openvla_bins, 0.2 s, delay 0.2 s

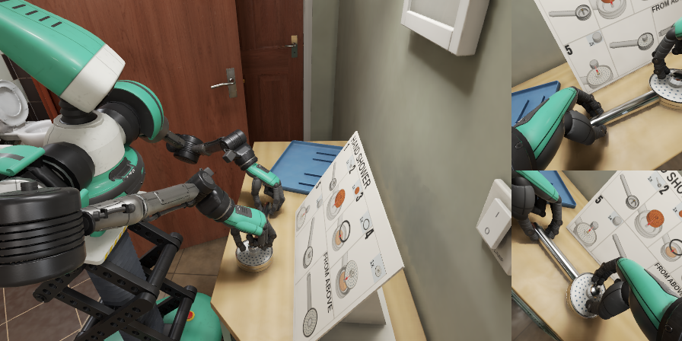R -7 182 774, 8 85 52, 99 -14 8, 35, tips 15 21 125, 24 72 125, 7 72 125, -10 40 66, -21 39 60. L 32 114 931, 0 98 22, -97 -5 22, 19, tips 15 -30 125, 25 -63 126, 6 -64 125, -10 -43 56, -22 -42 51. Base. Camera 611, -8 -84 -53

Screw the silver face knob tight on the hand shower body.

128 128 128 125 94 107 94 128 128 128 128 128 128 128 128 128 128 128 128 128 128 128 128 128 128 128 128 128 10 128 128 128 128 128 128 128 128 128 128 128 128 128 128 128 128 128 128
